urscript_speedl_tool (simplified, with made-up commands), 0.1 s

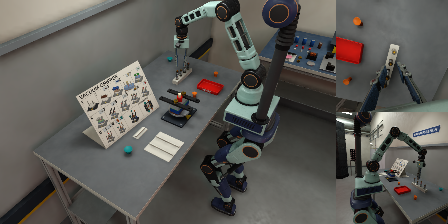R 84 885 1507, 0 100 0, -100 0 4, 36. Base. Camera 1857, 0 65 76, 100 0 0

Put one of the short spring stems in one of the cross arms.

speedl(in_tool([0.009, -0.021, 0.072, 0.00, 0.00, 0.00]), a=5)
rq_move(188)
set_base([0.000, 0.000, 0.00])
